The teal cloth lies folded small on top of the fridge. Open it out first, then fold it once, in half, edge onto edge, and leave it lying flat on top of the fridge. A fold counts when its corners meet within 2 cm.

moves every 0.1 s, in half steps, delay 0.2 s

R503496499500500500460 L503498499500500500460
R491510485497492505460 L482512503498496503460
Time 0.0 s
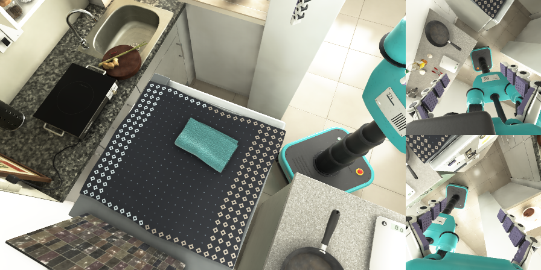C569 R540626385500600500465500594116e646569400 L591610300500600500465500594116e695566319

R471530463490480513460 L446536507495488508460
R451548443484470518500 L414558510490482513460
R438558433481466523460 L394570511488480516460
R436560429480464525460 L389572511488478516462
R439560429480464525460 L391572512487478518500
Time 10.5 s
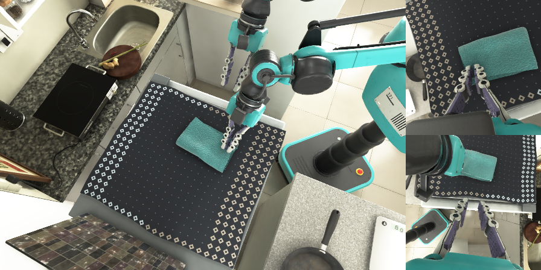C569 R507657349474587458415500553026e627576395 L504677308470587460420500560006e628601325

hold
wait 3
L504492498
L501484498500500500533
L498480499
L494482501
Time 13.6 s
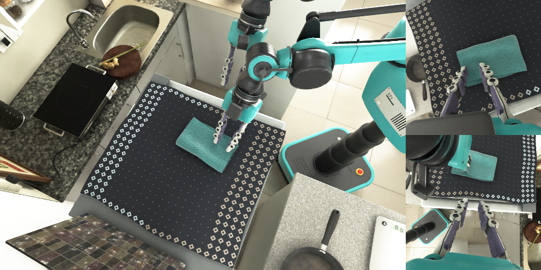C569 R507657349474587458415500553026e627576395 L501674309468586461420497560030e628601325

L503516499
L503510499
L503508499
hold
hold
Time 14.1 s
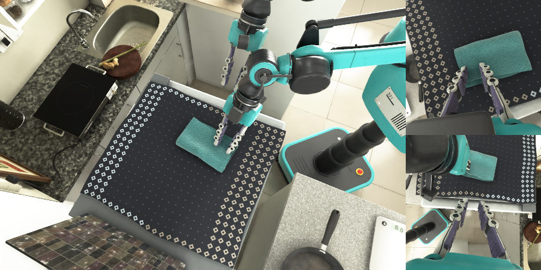C569 R507657349474587458415500553026e627576395 L501677309468586461420497560030e627602325

hold
L503504499500500500492
hold
L503502499
L501502498
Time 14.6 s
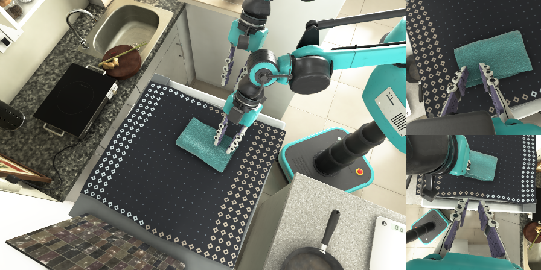C569 R507657349474587458415500553026e626576395 L501677309467586461420497560026e627602326

L501502498503500499492
hold
hold
hold
L501502498500500500492
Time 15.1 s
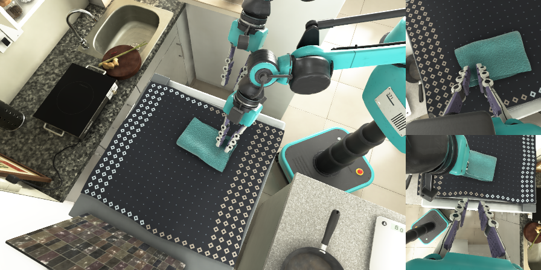C569 R507657349474587458415500553026e626576395 L501677309468586461420497560016e627602325

L501502498500500500492
L503502499500500500495
L503502499502500501495
L503502499502500501495
hold
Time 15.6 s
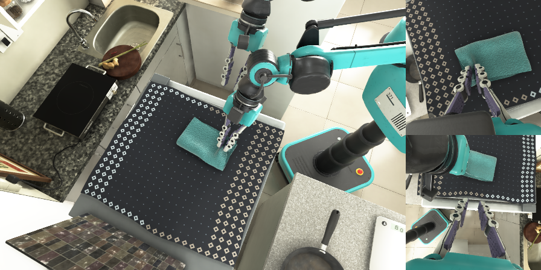C569 R507657349474587458415500553026e626576395 L501677309468586461420497560007e627602325

hold
hold
R499504478 L500484488498514499500
R496510457 L498466477496528500500
R493516439 L497448467496538500500
R495516433 L499440464496542500500
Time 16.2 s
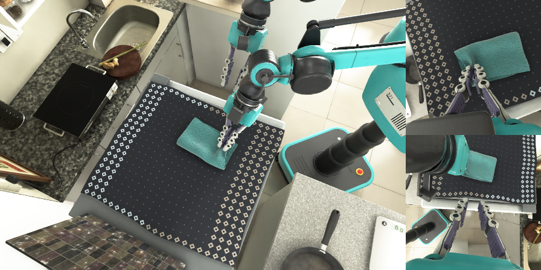C569 R507658347474587458415500553026e626577394 L501675308465586462424497564005e628600324

R497516432 L502438463496544500500
R497516432 L501442468494544501500
R499518431 L500452469495544504500
R501522427 L497462470497544505500
R504526422 L496472469497544505500
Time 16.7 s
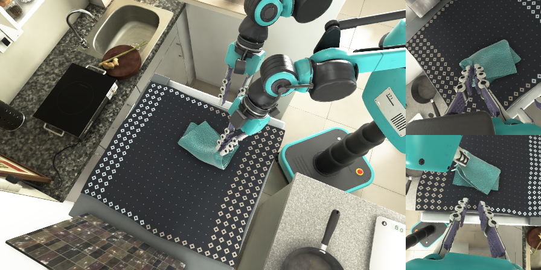C569 R505662333474587458415500553026e621580389 L500664302455585472447500585005e635593319

R506526419 L496478469499542506500
R509526418 L496484472497542508500
R508524423 L499486476497540508500
R508516446 L500488481499530506500
R506508471
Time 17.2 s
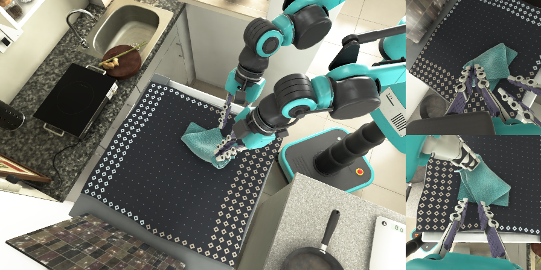C569 R505668318474587458415500553026e618583384 L498660296446583484472500596005e638589315

hold
hold
hold
hold
hold
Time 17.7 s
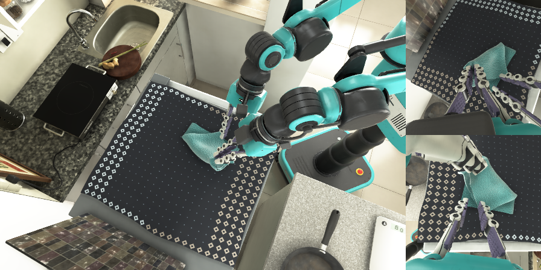C569 R505670313474587458415500553026e617585381 L498659294443582490482500598005e640588313

hold
R506494499
hold
hold
hold
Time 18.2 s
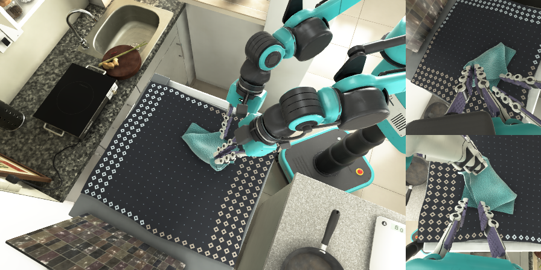C569 R506669313474587458415500553026e617585381 L498659294443582490482500598005e640588313

hold
R503486525 L506500509499486497500
R501476550 L507504519500472496500
R501468574 L509506527501460494500
R498466582 L510508532501456494500
R499466577 L509510531503454495500
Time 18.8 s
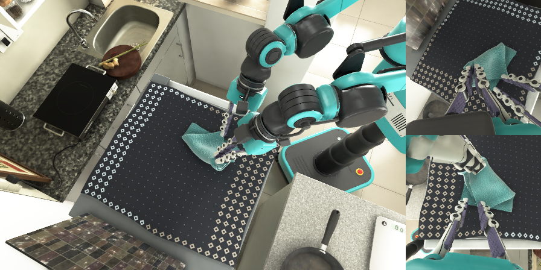C569 R506667317473587458415500553026e619583384 L499660296446583485473500596005e639589315

R500470568 L509514527503454495500
R500474557 L510518522505454496500
R501478548 L511522521504454498500
R500480545 L511526521506454499500
R502480542 L511528524504454500500
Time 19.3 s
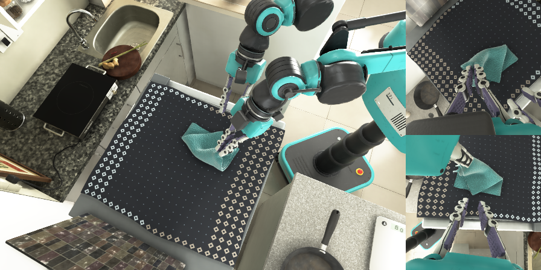C569 R505662332474587458415500553026e622580390 L500664302456585471443499582005e634593320

R502482539 L511530521504458500500
R502484534 L509532520504466500500
R501488529 L509536515503478499500
R502490523 L510540511503488499500
R503492514 L508534505
